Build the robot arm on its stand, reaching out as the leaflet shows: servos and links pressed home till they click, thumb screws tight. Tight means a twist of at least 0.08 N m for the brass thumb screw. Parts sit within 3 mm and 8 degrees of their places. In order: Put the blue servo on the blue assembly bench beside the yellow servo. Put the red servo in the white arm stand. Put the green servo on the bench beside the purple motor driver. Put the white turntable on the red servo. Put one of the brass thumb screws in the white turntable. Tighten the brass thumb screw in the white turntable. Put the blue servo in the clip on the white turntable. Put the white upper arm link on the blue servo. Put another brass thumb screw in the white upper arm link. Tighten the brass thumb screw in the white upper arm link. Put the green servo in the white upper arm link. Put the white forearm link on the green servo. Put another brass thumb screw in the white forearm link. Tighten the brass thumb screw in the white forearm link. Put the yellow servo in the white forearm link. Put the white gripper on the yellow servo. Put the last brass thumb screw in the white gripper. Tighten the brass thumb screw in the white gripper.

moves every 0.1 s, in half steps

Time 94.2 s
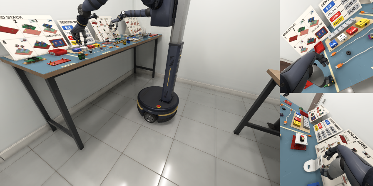C534 R418539660477597489414474456034t515522625i524571625m506571625r490540566l478539559e527494681 L396546474500600501590500456037t515480624i524427626m506427625r490459565l479461559e485462443

L497522432
L500532465
L499524486
hold
L503502500
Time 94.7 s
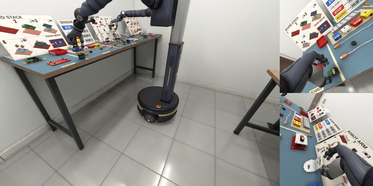C534 R418539660477597489414474456034t515522625i524571625m506571625r490540566l478539559e527493681 L395551464500600501590500457037t515480624i524427626m506427625r490459565l479461559e485465443

hold
hold
hold
L497512500499502499500
L496524499t500498500i500501500m500501500
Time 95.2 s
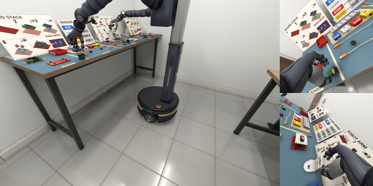C534 R418539660477597489414474456034t515522625i524571625m506571625r490540566l478539559e527493681 L395552464500600500590500456037t515480624i524427626m506427625r490459565l479461559e484466443

L499532499t501494499i500503499m500503499
L500532497t500499500i500501500m500501500
L500526500t500495499i500503499m500502499
L500520500t500499500i500502500m500502500
L501512501t500497500i500504500m500504500
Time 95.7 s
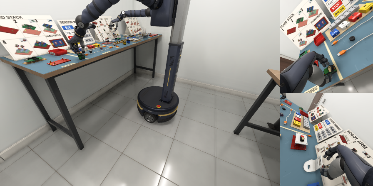C534 R418539660477597489414474456034t515522625i524571625m506571625r490540566l478539559e527493681 L395560464501600500590500456030t515475624i524430625m506430625r490459565l479461559e482470443

L500506500t500498501
L500502500t500498501i500504501m500504501
Lt500497500i500504500m500504500
Lt500496500i500505500m500505500
Lt500495500i500506500m500505500
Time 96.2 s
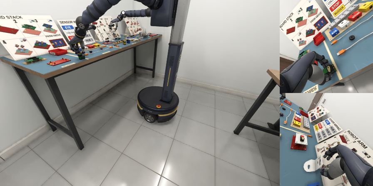C534 R418539660477597489414474456034t515522625i524571625m506571625r490540566l478539559e527493681 L395561464500600500590500456021t515472624i524436625m506436625r490459565l479461559e482471443

Li500505500m500505500
Lt499500500i500501500m500501500
Lt500492497i499504498m500503498
Lt501484495i499507497m500506497r500500497l500500497
Lt502479493i498509497m499509496l501500497
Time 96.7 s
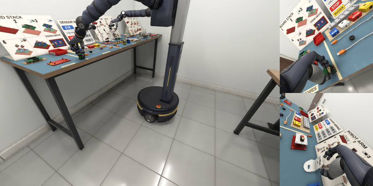C534 R418539660477597489414474456034t515522625i524571625m506571625r490540566l478539559e527493681 L395561464501600500590500456016t515469624i524439625m506438625r490459565l479461559e482471443

L501500501t502481494r500500497
Li498510497m499510496r500500497l501499498
Ll501499498
Lm500509496r500500497l500500498
Lt502481494r500499497l500500498
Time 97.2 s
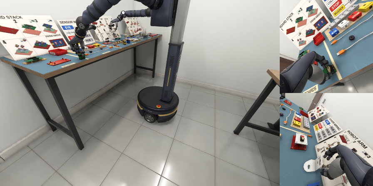C534 R418539660477597489414474456034t515522625i524571625m506571625r490540566l478539559e527493681 L395561464500600500590500456015t515469624i523439625m506439625r490459560l479460554e482470443

L499492501
L493478505r500499497l500499498
L488464513
L487452520
L490446534r500499499l500499499
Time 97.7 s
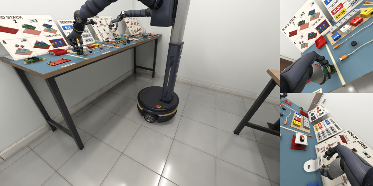C534 R418539660477597489414474456034t515522625i524571625m506571625r490540566l478539559e527493681 L393554466500600500590500456015t515469624i523439625m506439625r490458557l478459552e482469443

L503444556
L521456573500498500500
L538476586500494500500
L551494592500494500500
L557502592500494500500
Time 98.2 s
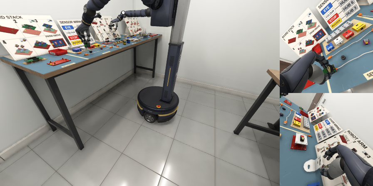C534 R418539660477597489414474456034t515522625i524571625m506571625r490540566l478539559e527493681 L401545489500600499591499459015t515469624i523439625m506439625r490458556l478458551e484461443

L556502591501494499500
L553500591501494499500
L551498592
L550498594500496500500
L550500594500494500500
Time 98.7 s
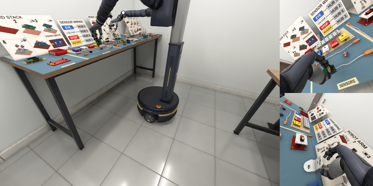C534 R418539660477597489414474456034t515522625i524571625m506571625r490540566l478539559e527493681 L416545515501600499593499463015t515469624i523439625m506439625r490458556l478458551e482466444

L553504594501494499500
L554504592501494499500
L553500591500494500500
L553500588500496500500
L553500588500496500500e455606562
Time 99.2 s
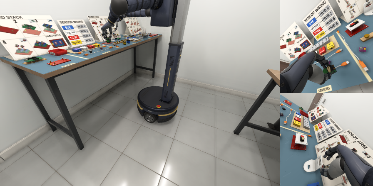C534 R418539660477597489414474456034t515522625i524571625m506571625r490540566l478539559e527493681 L429545538501600500595499468015t515469624i523439625m506439625r490458556l478458551e472491451

L553502591500494500500e452606580
L553502591499494499500e453600597
L554502592499496499500e457592610
L557502592500496500500e465582619
L554510586500496500500e477570614
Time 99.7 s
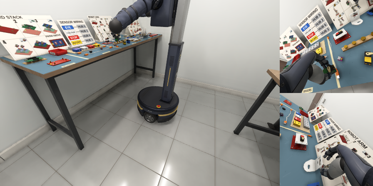C534 R418539660477597489414474456034t515522625i524571625m506571625r490540566l478539559e527494681 L446546566501600500596499474015t515469624i523439625m506439625r490458556l478458551e460517478

L545524578500496500500e491556602
L533538556499496499500e502542569
L517550529e511528529
L508550510500500500500e516518501
L503540500e512510492
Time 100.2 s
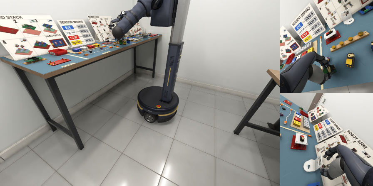C534 R418539660477597489414474456034t515522625i524571625m506571625r490540566l478539559e527494681 L452558577501600499597499476015t515469624i523439625m506439625r490458556l478458551e461528494

L501524499e508504491
L500512500
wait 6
L500498500
hold
hold
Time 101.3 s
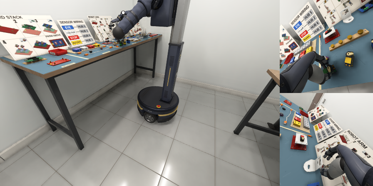C534 R418539660477597489414474456034t515522625i524571625m506571625r490540566l478539559e527493681 L452560577501600500597499475015t515469624i523439625m506439625r490458556l478458551e462528492

hold
L497502500503498500500
L496502499507498498500
L497504497
L500506500t502486496i499508498m500507498
Lt501495499i500503499m500502499
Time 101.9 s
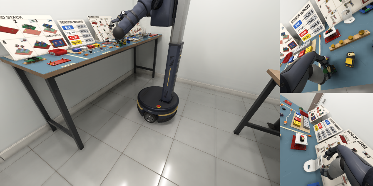C534 R418539660477597489414474456034t515522625i524571625m506571625r490540566l478539559e527493681 L451561576502600503597499476015t515469624i523439625m506439625r490458556l478458551e462528491

Lt500501500i500499500m500499500
Lt500502500i500498500m500498500
Lt500503500i500496500m500497500
Lt500504500i500496500m500496500
Lt500509500i500490500m500491500r500501502l500501501
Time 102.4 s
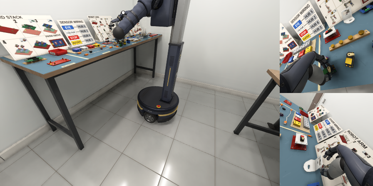C534 R418539660477597489414474456034t515522625i524571625m506571625r490540566l478539559e527494681 L451561577502600503597499476022t515472624i524435626m506435625r490458556l478458551e462529491

Lt500507500i500492500m500492500r500502506l501502505
Lr500500505l500501504
Lr500501503l500501503
Lr500500502l500500502
hold
Lr500500502
Lr500500502l500500502
hold
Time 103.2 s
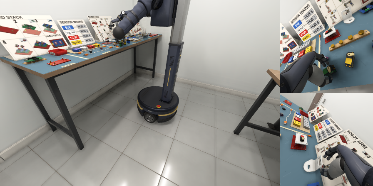C534 R418539660477597489414474456034t515522625i524571625m506571625r490540566l478539559e527493681 L451561577502600503597499476037t515479624i524427626m506427625r490459564l478460557e462529491

Lr500500502
Ll501500501
R500500500500504500500t500503500i500497500m500497500 L501494499
R494498497498518496500t501506499m500498500 L498468496500502500500
R488498495500534492500t500503500m500497500 L492442490500508500500l500501501
R484498494499546489500t500507498i499497499m500497499 L478434477500520503500
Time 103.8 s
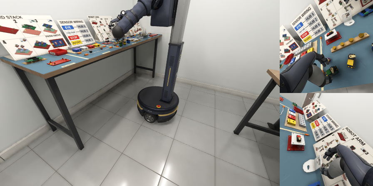C534 R416539660479597491408477468027t515526624i524568625m506569625r490540566l478539559e527490682 L450554576502600503596499474037t515480624i524427626m506427625r490459566l479461559e461526490

R483498492498550487500t500499500i500499500m500499500 L460436464499534504500
R481498491498556487500e472474483 L433452469503546506500
R478498491499562486500t500497501 L409472488507554507500t500498500i500502500m500502500
R477498493499564486500i500501500 L393486505509556508500t500496500l500500499
R474498496499564486500 L388492517510556509500t500499500m500501500
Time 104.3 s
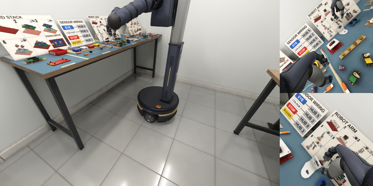C534 R411539658489599499403489521026t515526624i524567625m506567625r490540566l478539559e518483676 L430543571498600506576506435034t515478624i524428626m506429625r490459566l479461560e459509473

R477502495499562486500 L387496524512552508500t500499500
R481506494499556486500 L387500527512550508500
R486516495498542490500 L388504528513548509500l500500501
R491528498498528493500 L391506528513546509500
R496528502501514496500 L398508526510544507500
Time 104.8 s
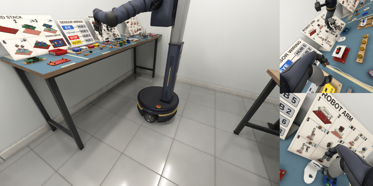C534 R407542657499600500421499562027t515526624i524568625m506567625r490540566l478539559e505483661 L399543578496598518536518409033t515477624i524429626m506429625r490459566l478461560e452507482

R499516501501506499500 L407508529510540507500
L422508527510534507500
L443508518506528505500
L464504510503518506500
L483500504
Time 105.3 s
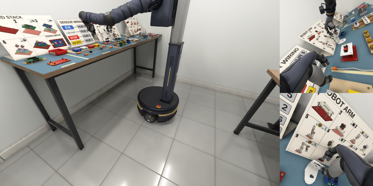C534 R407544658500600501423499564027t515526624i524568625m506567625r490540566l478539559e505484659 L380545584499597526507526404033t515477624i524429626m506429625r490459566l478461560e445508505

hold
hold
L500500500500500500500
hold
L501500501
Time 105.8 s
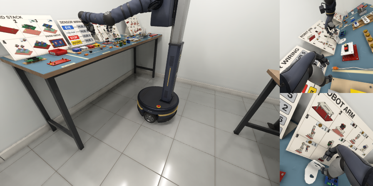C534 R407544657500600501423499564027t515526624i524568625m506567625r490540566l478539559e504484659 L379545584498597526507526404033t515477624i524429626m506429625r490459566l478461560e445507506

R501506501
R501516501499498499500e501502499
R501524501t500503500i500499500m500499500
R501528501t501509498i499496499m500497499r500500499l501500499
R500526500t500503500i500498500m500499500r501500500l501500500
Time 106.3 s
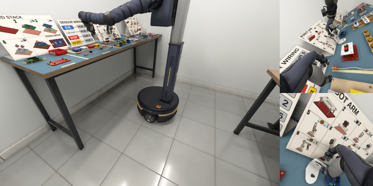C534 R407549658501600500422500563023t515529624i524567625m506567625r490540566l478539559e504486659 L380545584498597526507526404033t515477624i524429626m506429625r490459566l478461560e445507506

R500520500t500508498i500496499m500496499r500500498l501500498
R500514500t499501501i500497501m500497501r500500501l500500501
R500508500m500496501
Rt500500501i500497501m500497501
R500500500t500503500i500494500m500495500
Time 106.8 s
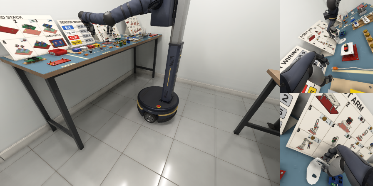C534 R407552658501600500422500563015t515533624i523563626m506562625r490540566l479539560e504488658 L380545584498597526507526404033t515477624i524429626m506429625r490459566l478461560e445507506

Rt500504500i500494500m500495500
Rt500504500i500494500m500495500
Rt500504501i500494500m500495500
Rt500504500i500493499m500495499
Rt500499500i500498500m500494500
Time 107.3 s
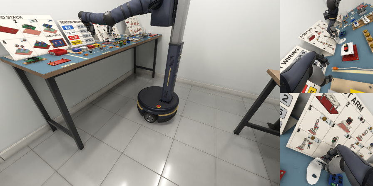C534 R407552658500600500422500563003t515536625i524555626m506555626r490540566l479539560e504488658 L380545584498597526507526404033t515477624i524429626m506429625r490459566l478461560e445507506

R500490500t501508497i499495498m500497498r500500499l500500499
R500474500t502517494i498493497m500495497r500500497l500500497
R500456492499498501500t503524490i498490495m500494495l501500497
R496446478500496500500t503521492m499493496r500500497
R494446456500494500500i497489496m499491496r500500497l501501498
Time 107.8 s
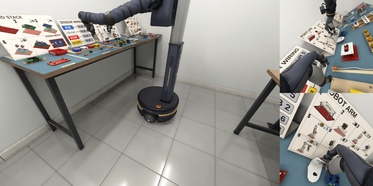C534 R406544656500600500422500562000t515539624i525554625m507554625r490540563l479539557e504484659 L380545584498597526507526404033t515477624i524429626m506429625r490459566l478461560e445507506

R489450431500490500500l500500498e485470481
R486458414500488500500r500500497l500500498e481470470
R487460407499486499500r500500497l500500498
R488464406499486499500
R487468413500488500500i498488495m499491495r500501497l500501498
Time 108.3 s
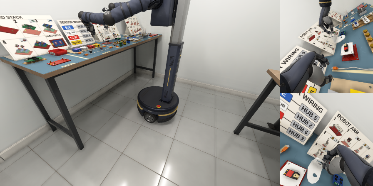C534 R403533635501600499416501554000t515539624i523554626m506554625r490540560l479540554e499478651 L380545584498597526507526404033t515477624i524429626m506429625r490459566l478461560e445507506

R486482426500490500500
R487502440500492500500
R492516461500494500500r499501498l500501498
R498520485
R499516499
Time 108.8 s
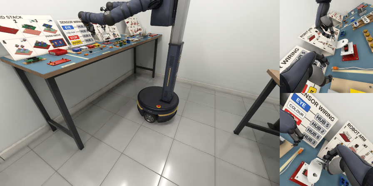C534 R400533619501600500412501547000t515539624i524553626m505554625r490542556l478542551e496479642 L380545584498597526507526404033t515477624i524429626m506429625r490459566l478461560e445507506

R500510503r500502499
R500504500
R501502499
R500502500
hold
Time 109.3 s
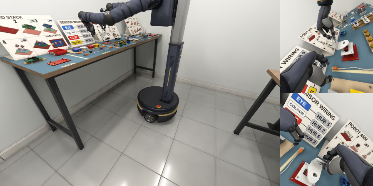C534 R400534619501600500412501547000t515539624i524553626m505554625r490543555l478542551e496480641 L380545584498597526507526404033t515477624i524429626m506429625r490459566l478461560e445507506

R500500500
hold
hold
R499506501494502495500
R497512506487502491500
R499512504490502493500
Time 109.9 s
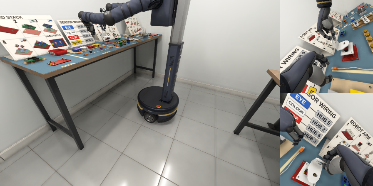C534 R400536619504600495412506548000t515539624i524553626m505554625r490543555l478542551e495481640 L380545584498597526507526404033t515477624i524429626m506429625r490459566l478461560e445507506

R499508501
R500506500
R501504499
R501504499
hold
